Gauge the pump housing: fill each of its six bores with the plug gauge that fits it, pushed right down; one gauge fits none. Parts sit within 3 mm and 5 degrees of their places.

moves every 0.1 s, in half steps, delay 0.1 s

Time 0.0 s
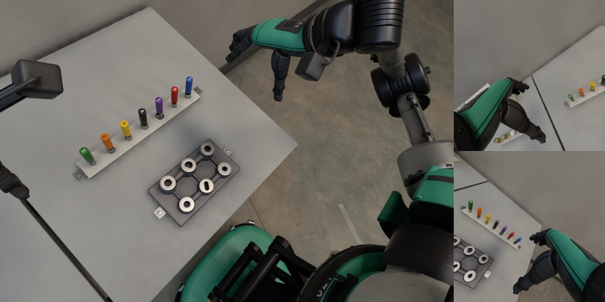C564 R532594335500600500426500567096t515488623i521606624m504606625r487607622l472604602e615595345 L443587284500600500574500433096t515512623i521394624m504394625r487393622l472396602e468595204

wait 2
Ri501500500r500489501l500498501
Ri502500500m501500500r500458494l502476507
Ri502500500m502500500r502437467l506446496
Rm502500500r503450448l507439468
Rl505462455
Rl501489465
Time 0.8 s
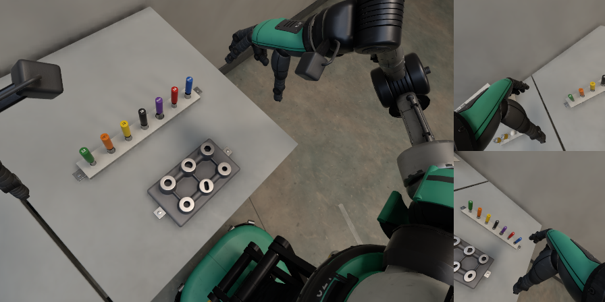C564 R532594335500600500426500567096t515488623i523606624m506606625r490540580l478541586e615595345 L443587284500600500574500433096t515512623i521394624m504394625r487393622l472396602e468595204

Rl500500486
Ri500498501r500501495l500501494
R496502501t500506501i500491501m500494500
R490506504t500511501i500486501m500488500e500494500
R483512508t500512501i501488500m500488500e503490500
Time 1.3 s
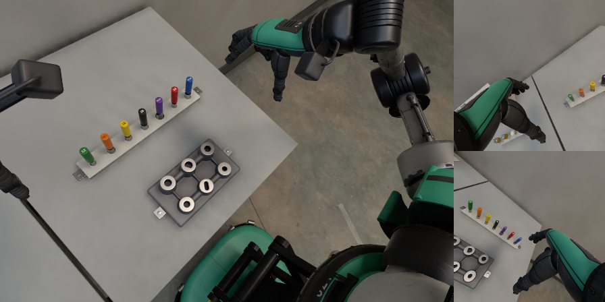C564 R532594335500600500426500567094t515491624i523599626m506603625r490540567l478538560e615595345 L443587284500600500574500433096t515512623i521394624m504394625r487393622l472396602e468595204

R476518515t500513500i501490500m500488500e500494500
R463526523t500512500i500489500m500488500
R452536528t500513500i500489500m500488500
R448540530t500502500i500501500m500496500
R449540531t500510500i500497500m500496500r500500499l500501499
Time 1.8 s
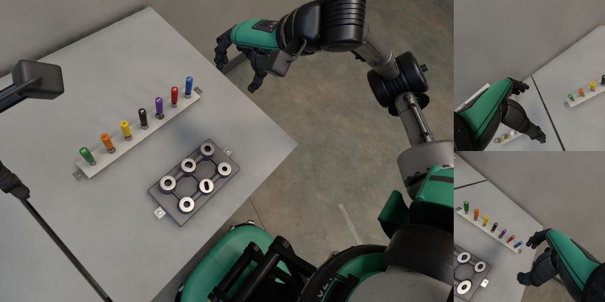C564 R524600340500600499426501567059t515509624i524582626m506584625r490540566l478539560e612595345 L443587284500600500574500433096t515512623i521394624m504394625r487393622l472396602e468595204

R449540531t500501500i500497500m500497500r500500499 L501498499
R449542531t500504500m500495500r499500500
R446544531t500506499i500497499m500496499r499500500
R446544531t501518497i499492499m500492498r500500498l501500498
R448544532t500502500i500498500m500498500r501500500l501500501
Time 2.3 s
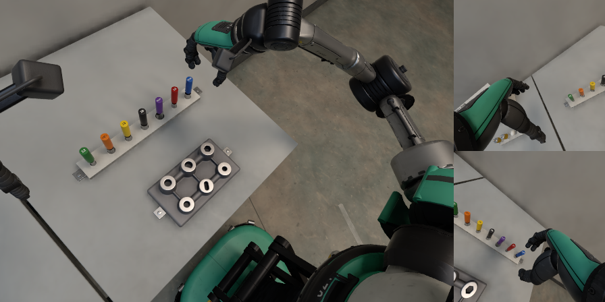C564 R508613349501600499426501567044t515518624i524577625m506578625r489540566l478539559e602599343 L443587284500600500574500433096t515512623i521394624m504394625r487393622l472396602e468595204

R448544532t500494501i500502501m500502501
R453548530
R462556524i500502500
R474556514
R489552506
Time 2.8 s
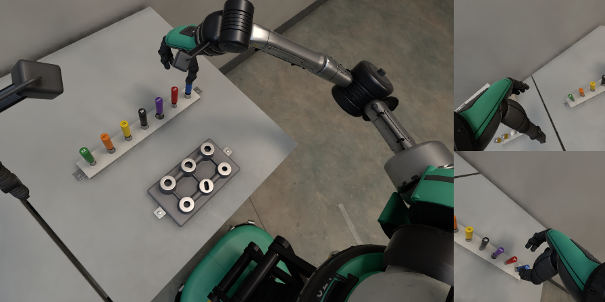C564 R495626356501600499426501567047t515516624i524577626m506578625r491540566l479539560e595603341 L443587284500600500574500433096t515512623i521394624m504394625r487393622l472396602e468595204

R497540500
R501526499
R501514499
hold
hold
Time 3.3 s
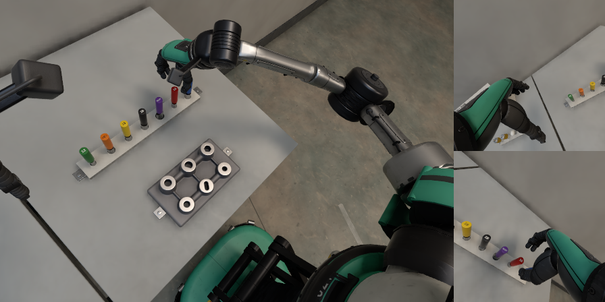C564 R495634357500600500426500567047t515516624i524577625m506578625r491540566l479539560e596606341 L443587284500600500574500433096t515512623i521394624m504394625r487393622l472396602e468595204

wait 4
R501498499
hold
R500498500
hold
Rt500504500i500496500m500497500
R501504499t500506500i500495500m500495500
R501508499i500495500m500495500
R500516500t500501500i500499500m500499500
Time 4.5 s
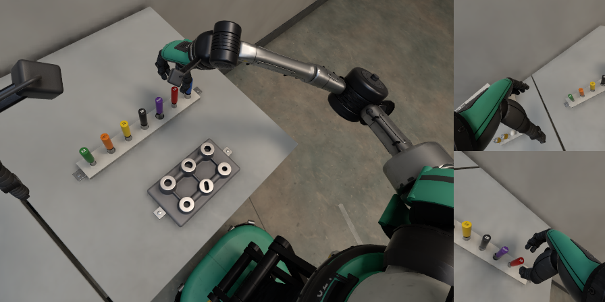C564 R495635357500600500426500567037t515521625i524573625m506574625r491540566l479539560e597606341 L443587284500600500574500433096t515512623i521394624m504394625r487393622l472396602e468595204

R500524500t500508498i500496499m500496499r499500499l500500499
R500530500t500502500i500499500m500498500r499500500l500499500
R500530500t500505499i500497499m500497499l500500499
R501528499t500497500i500501500m500501500r500500501l500500501
R501526499t500498500m501500500
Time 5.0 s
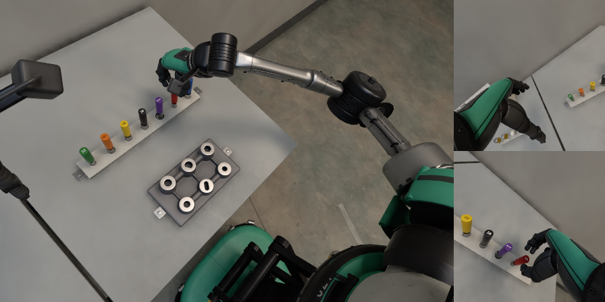C564 R494642357500600500426500567030t515525624i523570625m506571625r490540566l479539559e597608340 L443587284500600500574500433096t515512623i521394624m504394625r487393622l472396602e468595204

R501520499i500501501m500500501
R500512500t500499501
R500504500l500500499
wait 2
R501498499t500504500i500496500m500496500
Rt500506500i500494500m500495500
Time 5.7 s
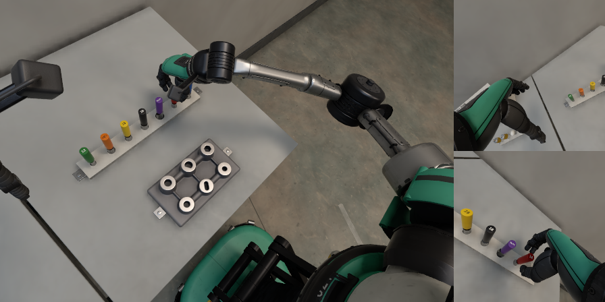C564 R495646356500600500426500567033t515523625i523571626m506571626r490540566l478539559e598610340 L443587284500600500574500433096t515512623i521394624m504394625r487393622l472396602e468595204

R501500499i500494500m500494500
R501500499t500505500i500494500m500494500
Rt500505500i500494500m500494500
Rt500505500i500494500m500494500
Rt500505500i500494500m500494500
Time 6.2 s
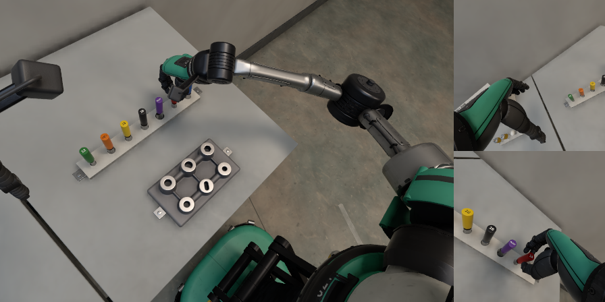C564 R495646356500600500426500567015t515531625i524561626m506561626r490540566l478539559e598610340 L443587284500600500574500433096t515512623i521394624m504394625r487393622l472396602e468595204

Rt499500500i500494500m500497500
Rt500507498i500496498m500497498
Rt502520493i498492496m500492495r500500497l501500498
Rt504531487i497488494m499487493
Rt504533485i497485494m499485492r500500497l501501497
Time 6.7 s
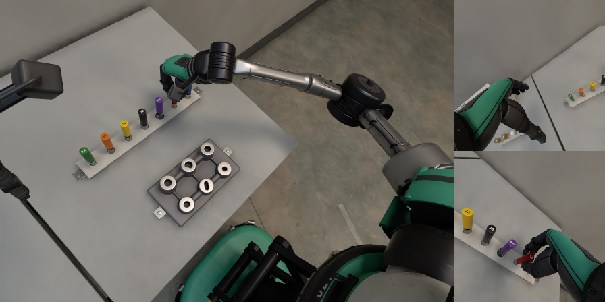C564 R495646356500600500426500567009t515533624i524557625m506558625r490540565l479539558e598610340 L443587284500600500574500433096t515512623i521394624m504394625r487393622l472396602e468595204

Rt504531486r500500497
Rt502523491i498488496m500487494r500500497l501500498
Rt502521492i497490496m500488494r500500497l500500498
R500494500r500500497l500500498
R500488500l500500498
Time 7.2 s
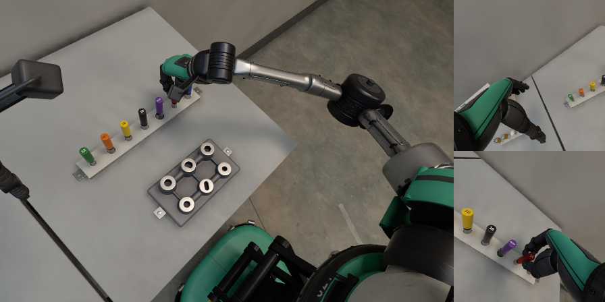C564 R495646356500600500426500567008t515535624i524556625m505559625r490540560l479540555e598610340 L443587284500600500574500433096t515512623i521394624m504394625r487393622l472396602e468595204

R500476500r500501497l500501498
R500468500
R500460500e493492501
R501454499r500501499l500501498
R501446493
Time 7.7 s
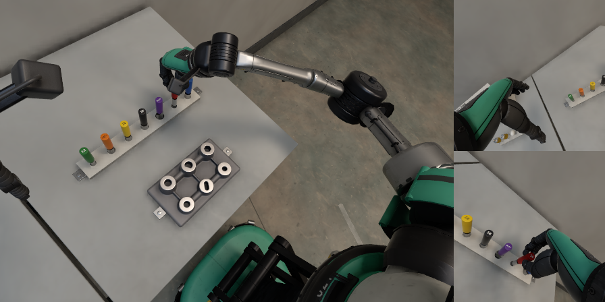C564 R495639356500600500426500567008t515535624i524557625m505559625r490541557l478541552e597608340 L443587284500600500574500433096t515512623i521394624m504394625r487393622l472396602e468595204

R501440482
R504450462r500501499
R507464445
R510480436
R510492436t502524490i497488495m500487493r499501500
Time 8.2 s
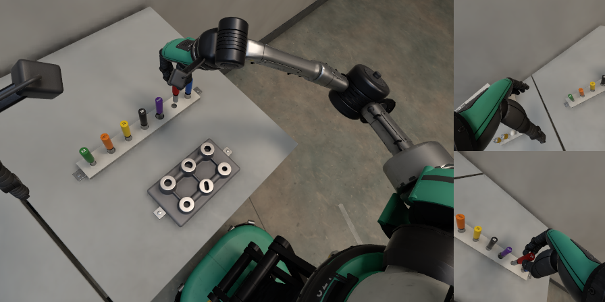C564 R496626347500600500426500567008t515535624i524557625m505559625r490542556l478542551e596604341 L443587284500600500574500433096t515512623i521394624m504394625r487393622l472396602e468595204

R510498434t503527488i497487494m500485492
R513500431t503530487i497485494m500484492
R514500429
R512500429
R510498431i497485493e482510493
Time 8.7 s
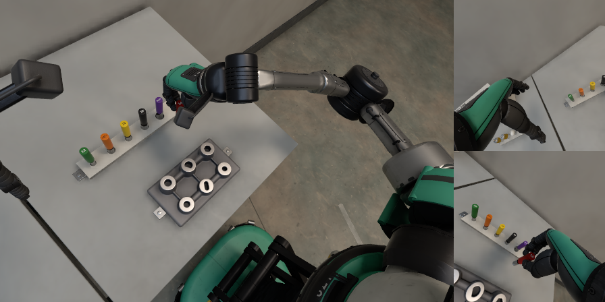C564 R500626329500600500426500567007t515536624i524556625m504558625r490543556l478542551e594605341 L443587284500600500574500433096t515512623i521394624m504394625r487393622l472396602e468595204

R512496432
R513498431t502526489i497486494m502485493
R512498432t501521492i498489496m502487494e479492496
R512500432t501522491e480480497
R513500434e479472499
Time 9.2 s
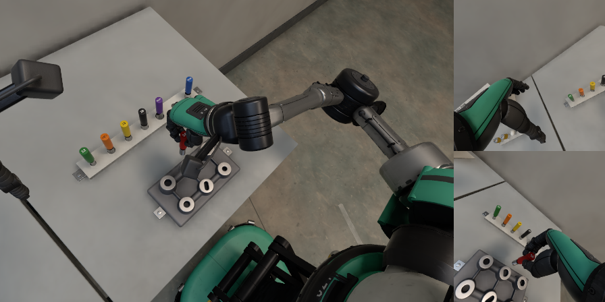C564 R503625311500600500426500567008t515535624i524556625m506559626r490543556l478542551e589604339 L443587284500600500574500433096t515512623i521394624m504394625r487393622l472396602e468595204

R512498432t502522491e475464497
R512498432t502525489i496488494m499485492e470456496
R509498432t503528487i496486494m499483491e470450493
R510504436t503529487e470452490
R509512446i497486494m500483491e476464490
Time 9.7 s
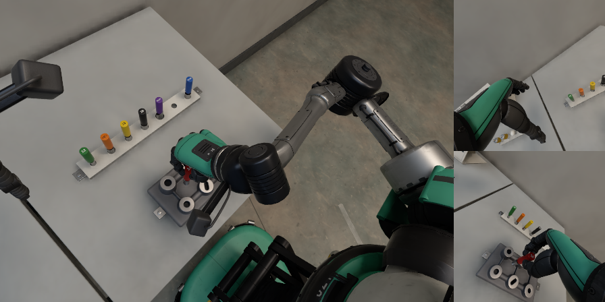C564 R506626294500600500426500567007t515535624i524556625m505559626r490543556l478542551e583595338 L443587284500600500574499433096t515512623i521394624m504394625r487393622l472396602e468595204

R507524462e480486491
R503526480t503526489i497487495m501484492
R501528493t502520492i497490496m501487493
R500520500
R500514500m499487493
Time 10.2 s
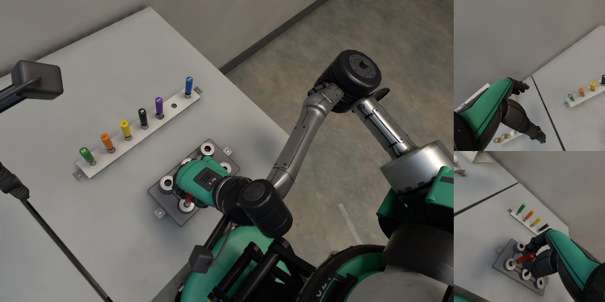C564 R507632285500600500426500567007t515535624i524556625m506559626r490543556l478542551e579592336 L443587284500600500574500433096t515512623i521394624m504394625r487393622l472396602e468595204

hold
R500500500
hold
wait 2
R500504500501500501500
R500508500
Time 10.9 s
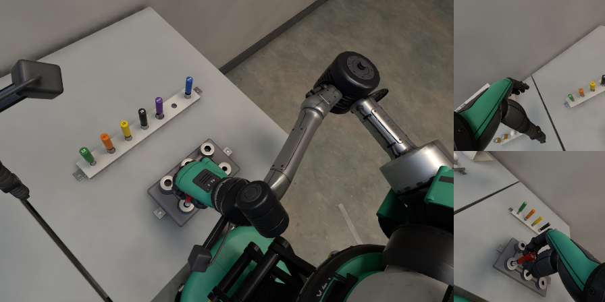C564 R507633285500600500426500567007t515535624i524556625m505559625r490543556l478542551e579593336 L443587284500600500574500433096t515512623i521394624m504394625r487393622l472396602e468595204

R499510501501500501500
R499508501503500503500
hold
hold
R500500497
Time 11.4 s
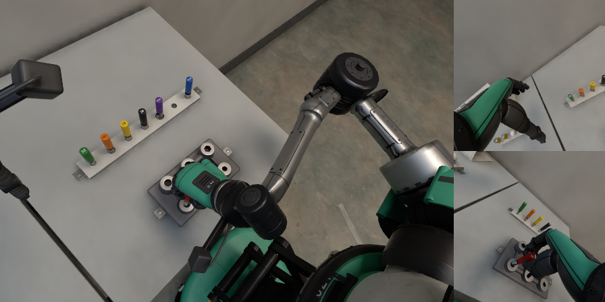C564 R507635286498600501426498567007t515535624i524556625m505559625r490543556l478542551e579594336 L443587284500600500574500433096t515512623i521394624m504394625r487393622l472396602e468595204

hold
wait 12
R501500499
R503500497
R503500497
hold
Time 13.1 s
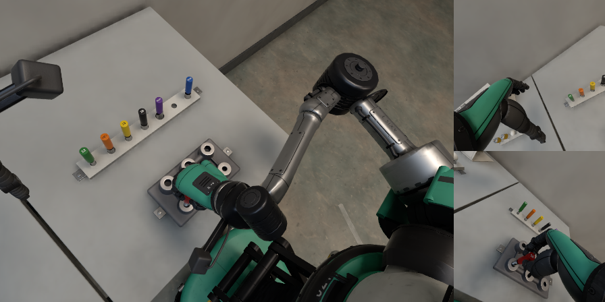C564 R507636285498600501426498567007t515535624i524556625m505559625r490543556l478542551e579594336 L443587284500600500574500433096t515512623i521394624m504394625r487393622l472396602e468595204

hold
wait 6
R500500500t503520492i497489495m501486493
R500502500
hold
R501502499m499488494
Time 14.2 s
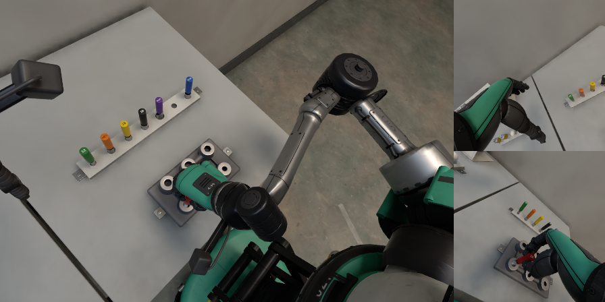C564 R507636285498600501426498567008t515534624i524555625m507559625r490543556l478542551e579594336 L443587284500600500574500433096t515512623i521394624m504394625r487393622l472396602e468595204

R501504499
R501506499
R500508500t504525490i497489495m498486493
R500508500t504528488i497487494m498485492
Rt505530487i497486494m499483492
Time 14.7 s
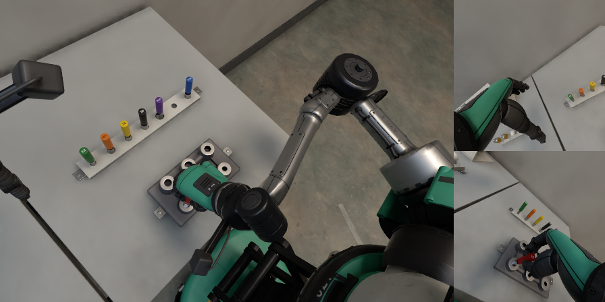C564 R507636285498600502426497567008t514534624i523555624m506559625r490543556l478542551e579594336 L444587284500600500574500433096t515512623i521394624m504394625r487393622l472396602e468595204

Rm500483491
hold
hold
hold
R500506500
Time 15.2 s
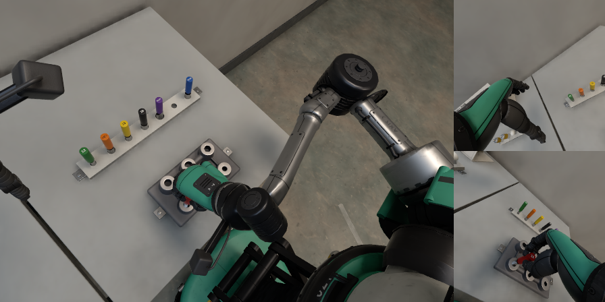C564 R507636285498600501426497567007t515535624i524555625m505559625r490543556l478542551e579594336 L443587284500600500574500433096t515512623i521394624m504394625r487393622l472396602e468595204

R500502500
R501500501
hold
R501498499
Rt504523491i497489495m500486493r500500499
Rt504521492i497490496
hold
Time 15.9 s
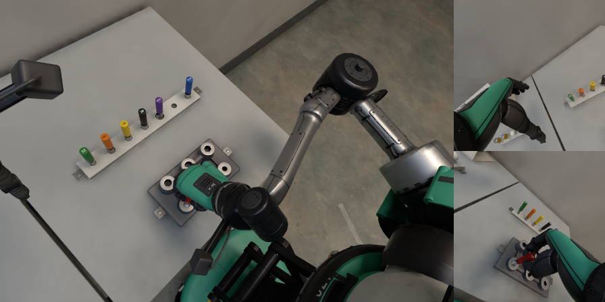C564 R507636285498600501426498567007t515535624i523555625m505559625r490543556l478542550e579594336 L443587284500600500574500433096t515512623i521394624m504394625r487393622l472396602e468595204

Rm500487494
hold
R500500500
hold
hold
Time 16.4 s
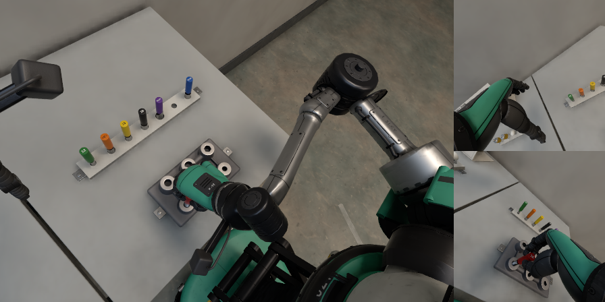C564 R507636285498600501426498567008t516535624i523556625m505558625r490543555l478542550e579594336 L443587284500600500574500433096t515512623i521394624m504394625r487393622l472396602e468595204

hold
hold
hold
R500500500
hold
Rt502521492
R499500499
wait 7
R501500501
R501502501
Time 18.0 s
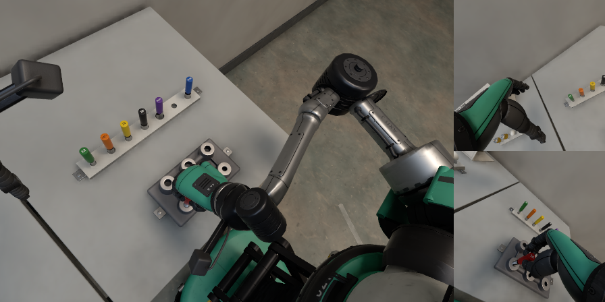C564 R507636285498600501426498567008t515535624i523556625m505559625r490543555l478542550e578594336 L443587284500600500574500433096t515512623i521394624m504394625r487393622l472396602e468595204

hold
R500504500t501521492
R500506500
R500508500
R500508500
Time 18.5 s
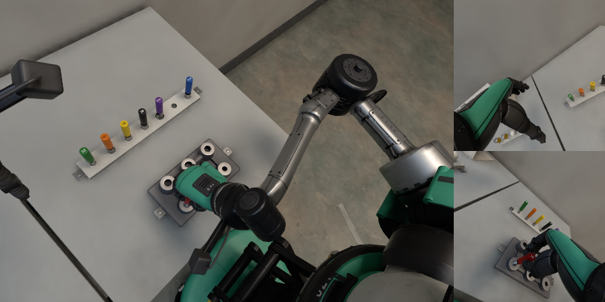C564 R507638285498600501426498567008t515535624i523556625m505559625r490543555l478542550e579594336 L443587284500600500574500433096t515512623i521394624m504394625r487393622l472396602e468595204

R500508500
R500508500
R500508500
R500508500
R501508499
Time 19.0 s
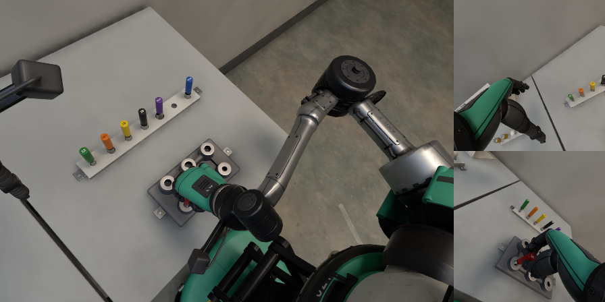C564 R507640285498600501426498567008t515535624i523556625m505559625r490543555l478542550e579596336 L443587284500600500574500433096t515512623i521394624m504394625r487393622l472396602e468595204

R501506499
R500504500
Rt502524491i498488495m501485492
Rt502527489i498486494m500484491
Rt502530487i497485494m500483491
